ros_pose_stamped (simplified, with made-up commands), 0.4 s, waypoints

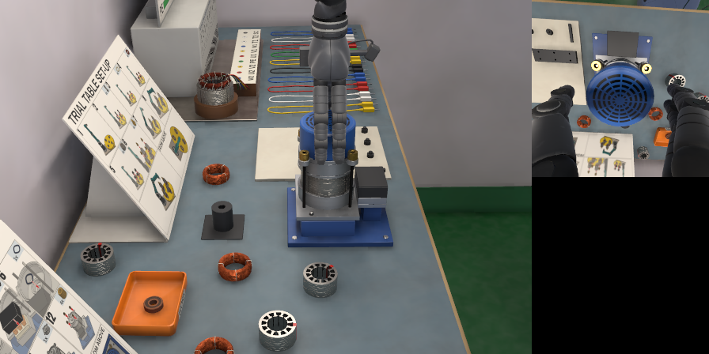R 667 -188 201, 0 -1 -100, -34 94 -1, 152, tips 0 -90 178, 15 89 178, -15 90 178. Base. Camera 383 782 727, 33 -78 -53, -93 -37 -3
pose: {position: {x: 0.6668, y: -0.1882, z: 0.2015}, orientation: {x: 0.173, y: -0.985, z: 0.003, w: 0.001}}
gripper: {position: 0.1523}
thumb: {thumb_x: 0.0000, thumb_y: -0.0898, thumb_z: 0.1777}
index: {index_x: 0.0152, index_y: 0.0885, index_z: 0.1784}
middle: {middle_x: -0.0152, middle_y: 0.0898, middle_z: 0.1782}
base: {forward: 0.0000, left: 0.0000, turn_left: 0.000}

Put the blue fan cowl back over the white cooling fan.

pose: {position: {x: 0.6675, y: -0.1886, z: 0.2070}, orientation: {x: 0.173, y: -0.985, z: 0.003, w: 0.001}}
thumb: {thumb_x: 0.0000, thumb_y: -0.0922, thumb_z: 0.1766}
index: {index_x: 0.0152, index_y: 0.0903, index_z: 0.1778}
middle: {middle_x: -0.0152, middle_y: 0.0899, middle_z: 0.1784}
base: {forward: 0.0001, left: 0.0000, turn_left: 0.000}
